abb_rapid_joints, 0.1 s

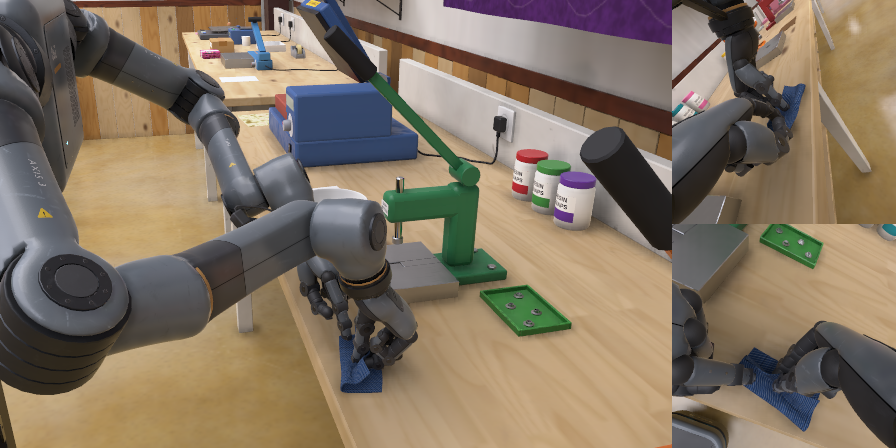R joints 16 60 -39 117 48 -68 60, 489 -214 21, -33 24 -91, 93 -8 -36, 0, tips 16 41 125, 24 55 126, 6 52 126, -14 43 56. L joints 52 36 -84 108 33 -37 33, 460 -111 24, 5 -10 -99, -42 90 -11, 0, tips 35 -77 94, 29 -110 121, 6 -40 65, -13 -37 60. Torso joints 768. Camera 257 -935 524, 24 89 -38, 97 -26 0
T_ROB_R: MoveAbsJ [16.0,60.3,-39.2,117.3,47.7,-67.8,60.2], vmax, fine, tool0;
T_ROB_R: g_MoveTo 0.0;
T_ROB_R: Set_thumb [16.3,41.5,124.9];
T_ROB_R: Set_index [24.1,54.8,125.7];
T_ROB_R: Set_middle [5.6,51.9,125.6];
T_ROB_R: Set_ring [-13.5,42.6,56.1];
T_ROB_L: MoveAbsJ [52.4,36.3,-83.6,107.5,33.1,-37.4,33.1], vmax, fine, tool0;
T_ROB_L: g_MoveTo 0.0;
T_ROB_L: Set_thumb [35.3,-77.1,94.3];
T_ROB_L: Set_index [29.5,-109.6,120.6];
T_ROB_L: Set_middle [5.6,-40.3,64.6];
T_ROB_L: Set_ring [-13.0,-37.3,59.7];
Set_torso [768.0];

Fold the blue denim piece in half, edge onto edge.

T_ROB_R: MoveAbsJ [16.0,60.3,-39.2,117.3,47.7,-67.7,60.2], vmax, fine, tool0;
T_ROB_R: g_MoveTo 0.1;
T_ROB_R: Set_thumb [18.1,57.9,119.5];
T_ROB_R: Set_index [23.0,46.5,122.8];
T_ROB_R: Set_middle [5.6,44.2,122.3];
T_ROB_R: Set_ring [-13.4,42.6,56.0];
T_ROB_L: MoveAbsJ [52.1,36.0,-83.7,107.0,32.8,-37.0,33.0], vmax, fine, tool0;
T_ROB_L: Set_thumb [35.2,-76.8,94.9];
T_ROB_L: Set_index [29.3,-109.1,120.9];
T_ROB_L: Set_middle [5.6,-40.3,64.5];
T_ROB_L: Set_ring [-12.8,-37.3,59.6];
